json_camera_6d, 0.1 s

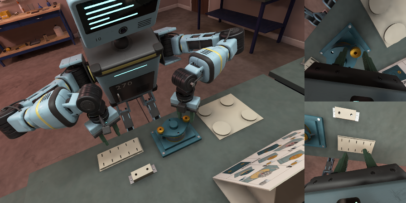R -160 142 653, 16 73 66, -71 55 -43, 46. L 151 72 742, 16 73 67, 86 23 -46, 46. Base. Camera 676, -16 -73 -67
{"right": {"position": [-0.160, 0.142, 0.653], "rotation": [0.680, 0.404, -0.612, -0.715, 0.552, -0.430], "gripper": 0.046}, "left": {"position": [0.151, 0.072, 0.742], "rotation": [0.489, -0.647, 0.586, 0.857, 0.230, -0.461], "gripper": 0.046}, "base": [0.000, 0.000, 0.000]}

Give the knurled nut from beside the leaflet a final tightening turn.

{"right": {"position": [-0.160, 0.142, 0.654], "rotation": [0.680, 0.404, -0.612, -0.715, 0.552, -0.430], "gripper": 0.046}, "left": {"position": [0.150, 0.065, 0.737], "rotation": [0.489, -0.647, 0.586, 0.857, 0.230, -0.461], "gripper": 0.046}, "base": [0.000, 0.000, 0.000]}
